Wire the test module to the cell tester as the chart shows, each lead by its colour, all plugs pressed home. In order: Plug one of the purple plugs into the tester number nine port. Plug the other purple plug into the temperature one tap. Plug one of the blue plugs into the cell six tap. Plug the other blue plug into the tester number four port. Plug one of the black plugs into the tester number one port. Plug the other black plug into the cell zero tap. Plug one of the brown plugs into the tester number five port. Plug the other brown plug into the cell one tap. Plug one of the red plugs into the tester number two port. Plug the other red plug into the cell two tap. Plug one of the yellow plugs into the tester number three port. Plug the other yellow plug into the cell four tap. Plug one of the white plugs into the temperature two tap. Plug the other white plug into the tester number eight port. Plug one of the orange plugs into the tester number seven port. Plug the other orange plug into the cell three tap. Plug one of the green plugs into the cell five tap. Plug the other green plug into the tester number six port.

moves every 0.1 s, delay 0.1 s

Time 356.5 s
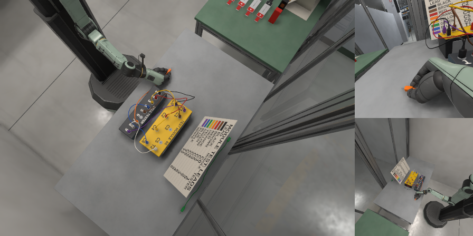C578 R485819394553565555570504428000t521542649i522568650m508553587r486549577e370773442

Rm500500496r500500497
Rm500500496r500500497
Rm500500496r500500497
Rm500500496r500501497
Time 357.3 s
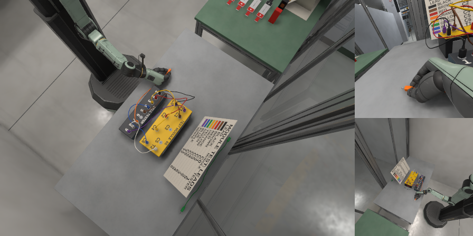C578 R485819394553565555570504429000t521542649i522568651m508553578r486549570e370773442

hold
hold
hold
hold
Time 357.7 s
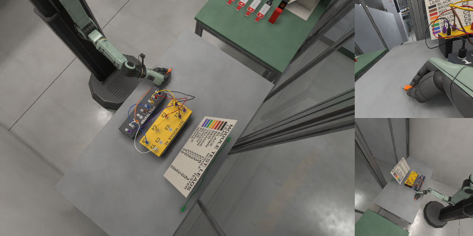C578 R485819394553565555570504428000t523542649i522568651m508553578r486549570e370773442

hold
hold
hold
R500492500
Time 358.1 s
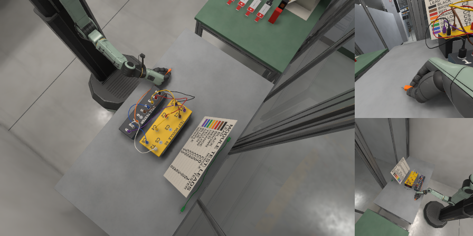C578 R485819394553565555570504428000t523542649i522568651m508553578r486549570e370773442

R500480499
R500466495499500500500
R498457489498500500500
R497453481498500501500
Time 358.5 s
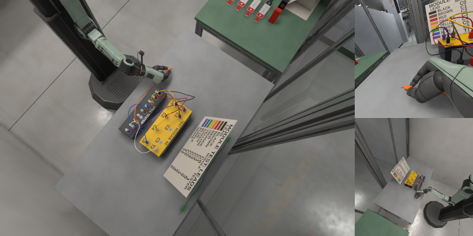C578 R485808393553565554570503428000t523543649i522568651m508553578r486549570e369773442

R497454476498500501500
R496455471497499501500
R496456469497499501500
R496457467496499501500
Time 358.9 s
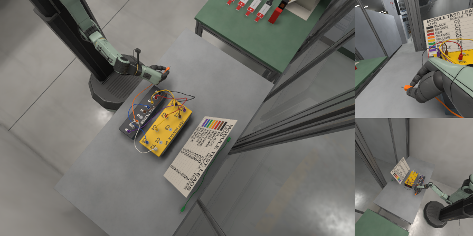C578 R483786380552569551570501428000t523543649i522568651m508553578r486549570e377773434

R495458466495499501500
R495458466495499501500
R495459466495499502500
R496459466494499502500
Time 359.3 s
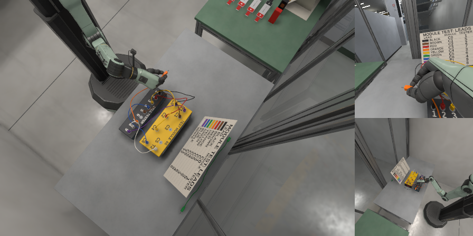C578 R481769367551572547570497429000t523543649i522568651m508553578r486549570e384772424

R496459466493500502500
R495459466493500502500
R495459467492500502500
R496459466492500503500
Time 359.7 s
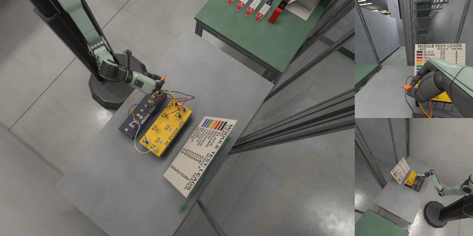C578 R478749349548579537571490430000t523543649i522568651m508553578r486549570e395766402

R496459466492500503500
R495459467491500503500
R495458467491501504500
R496459467491502504500
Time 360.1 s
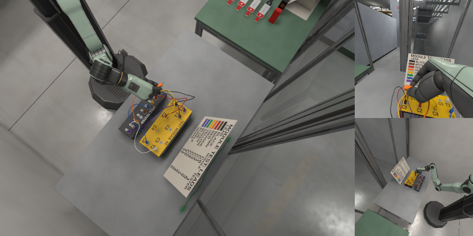C578 R477733335545585528571485431000t523543649i522568651m508553578r486549570e400758389

R498460467490501505500
R502463465490502505500
R508467462490502505500
R518476460490502506500
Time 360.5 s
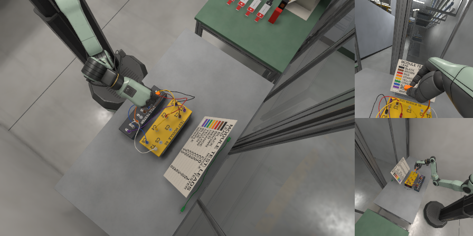C578 R476716319539591514570481432000t523543649i522568651m508553578r486549570e407744373

R527486461489503506500
R535499465489503507500
R540511470489504508500
R542523477488504508500
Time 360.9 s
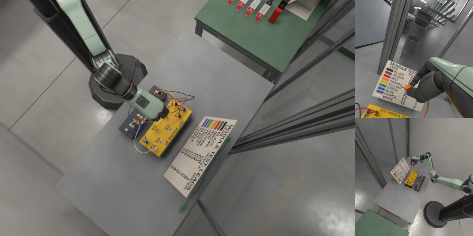C578 R489712302529596500571478433000t524543649i522568651m508553578r486549570e417732366

R541532484488504509500
R535540490488505510500
R527545494488505510500
R510548501489504512500
